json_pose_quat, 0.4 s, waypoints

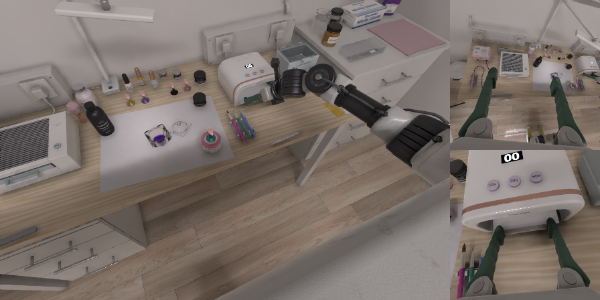R 756 -425 27, 65 0 -76, 0 -100 0, 99. L 542 404 496, 71 -17 -68, -15 -98 8, 124. Camera 193 -28 648, 51 -22 -83, -40 -92 0
{"right": {"position": [0.756, -0.425, 0.027], "rotation": [0.001, -0.937, -0.001, -0.349], "gripper": 0.099}, "left": {"position": [0.542, 0.404, 0.496], "rotation": [0.069, 0.915, -0.055, 0.395], "gripper": 0.124}}

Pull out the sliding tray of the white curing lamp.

{"right": {"position": [0.745, -0.427, 0.027], "rotation": [0.002, -0.937, -0.002, -0.348], "gripper": 0.089}}
